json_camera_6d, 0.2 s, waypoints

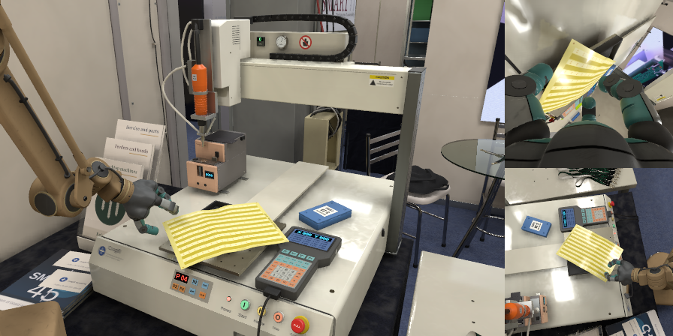R -228 110 1062, 65 41 65, 56 -83 -3, 56, tips 0 -63 120, 23 13 120, -23 13 120. Camera 595, -1 -93 -36
{"arm": {"position": [-0.228, 0.110, 1.062], "rotation": [-0.523, -0.381, 0.762, 0.555, -0.831, -0.034], "gripper": 0.056, "thumb": [0.000, -0.063, 0.120], "index": [0.023, 0.013, 0.120], "middle": [-0.023, 0.013, 0.120]}}

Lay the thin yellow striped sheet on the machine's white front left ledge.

{"arm": {"position": [-0.224, 0.130, 1.072], "rotation": [-0.520, -0.383, 0.763, 0.558, -0.829, -0.035], "gripper": 0.057, "thumb": [0.000, -0.063, 0.120], "index": [0.023, 0.013, 0.121], "middle": [-0.023, 0.013, 0.121]}}
